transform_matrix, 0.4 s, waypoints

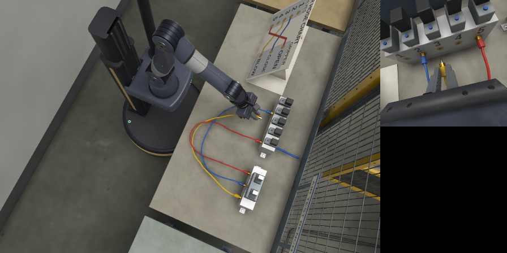R 561 -26 926, 61 2 -79, 2 -100 -1, 13. Base. Camera 502 -540 2292, -14 24 -96, 91 41 -3
matrix: 0.791 0.025 0.611 0.561 0.016 -1.000 0.020 -0.026 0.611 -0.007 -0.791 0.926; gripper: 0.013
base: 0.000 0.000 0.000

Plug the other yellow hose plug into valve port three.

matrix: 0.804 0.016 0.594 0.582 0.013 -1.000 0.010 -0.025 0.594 0.000 -0.804 0.908; gripper: 0.000
